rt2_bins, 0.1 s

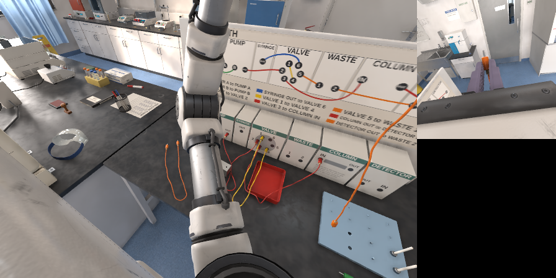R 532 -83 775, 9 -99 -11, -100 -9 0, 11. Base. Head 30 44. Camera 241 41 660, 62 36 -69, 50 -87 0

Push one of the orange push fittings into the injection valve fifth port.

0 126 110 129 124 129 117 255 128 128 128 128 128
